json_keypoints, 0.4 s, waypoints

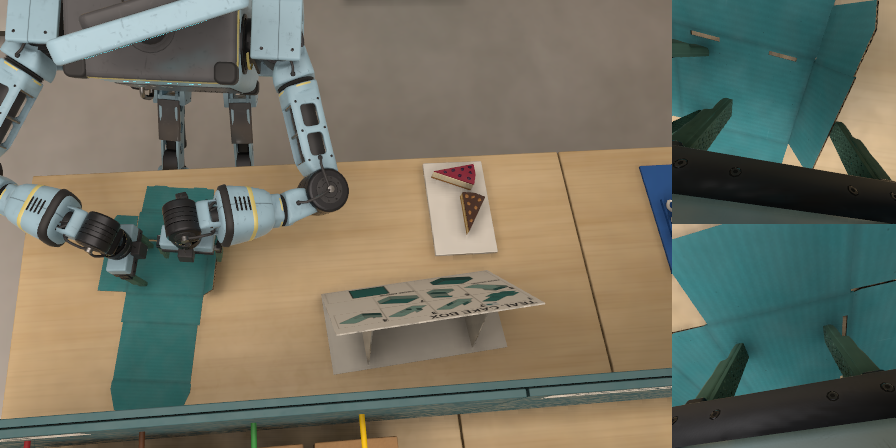R 488 -67 756, 0 21 -98, -100 1 0, 85. L 480 58 814, 1 -7 -100, 1 100 -7, 110. Base. Camera 904 338 2090, -37 4 -93, -2 100 5
{"right": {"points": [487.5, -92.1, 873.8, 540.6, -67.8, 756.5, 435.4, -66.6, 756.3]}, "left": {"points": [478.6, 66.8, 933.3, 480.1, 123.1, 809.0, 478.9, -6.5, 818.3]}, "base": [0.0, 0.0, 0.000]}

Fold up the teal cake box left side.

{"right": {"points": [486.6, -92.3, 865.7, 540.4, -68.1, 748.8, 435.5, -66.5, 747.9]}, "left": {"points": [479.7, 62.1, 936.6, 480.2, 110.7, 809.1, 479.3, -18.1, 826.2]}, "base": [-0.1, -0.1, 0.000]}
